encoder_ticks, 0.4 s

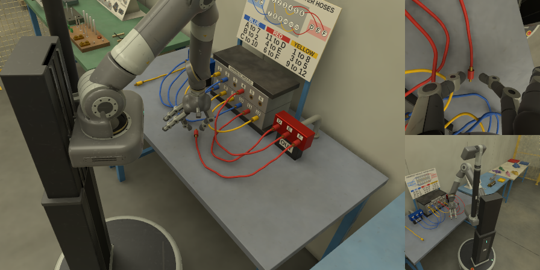R joints -14 41 28 129 -61 24 -93, 365 270 72, 1 3 -100, -100 7 -1, 29, tips 0 -27 176, 30 125 157, 0 25 178, -30 125 157. Torso joints 866. Base. Camera 228 -830 1026, 11 73 -67, 99 -10 5
1883,2512,2372,3514,1357,2325,991,29,0,-27,176,30,125,157,0,25,178,-30,125,157,866,0,0,2048

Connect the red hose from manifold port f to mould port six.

1862,2524,2348,3511,1340,2303,1020,29,0,-27,176,30,125,157,0,25,178,-30,125,157,866,0,0,2048
